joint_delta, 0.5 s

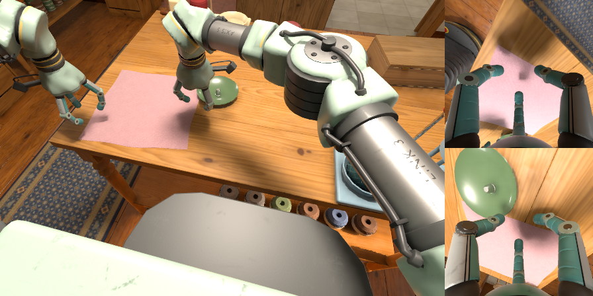R joints 90 -22 -100 46 -120 91 53, 559 200 867, 21 4 -98, -96 20 -20, 56, tips 0 -36 147, 31 18 147, -31 18 146. L joints 62 73 -61 94 -135 113 48, 441 503 860, 1 0 -100, 39 92 0, 60, tips 0 38 147, 33 -19 146, -33 -19 147. Torso joints 310. Camera 95 21 1333, 54 13 -83, 23 -97 0

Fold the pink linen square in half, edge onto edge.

R457489594498372593551499t500500500i500500500m500500500 L506501491500504495503501t500501500i500500500m500500500
